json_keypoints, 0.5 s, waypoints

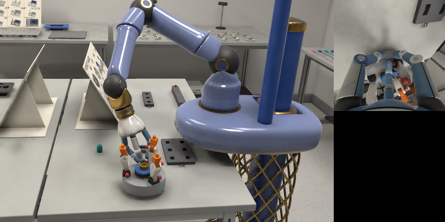R 365 203 883, -34 21 -91, -77 49 40, 19, tips 0 -18 147, 15 8 146, -15 7 146. Base. Camera 470 1319 1526, -15 -91 -39, -99 14 4
{"arm": {"points": [406.0, 176.8, 992.3, 379.7, 193.1, 874.8, 349.8, 211.9, 890.4], "thumb": [0.0, -18.2, 146.7], "index": [15.1, 8.5, 146.4], "middle": [-15.1, 6.7, 145.9]}, "base": [0.0, 0.0, 0.000]}

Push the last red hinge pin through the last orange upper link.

{"arm": {"points": [400.9, 102.3, 1014.1, 371.8, 112.1, 896.3, 342.5, 134.8, 912.4], "thumb": [0.0, -17.6, 146.5], "index": [15.3, 8.7, 146.5], "middle": [-16.1, 9.4, 146.5]}, "base": [0.1, 0.0, 0.000]}
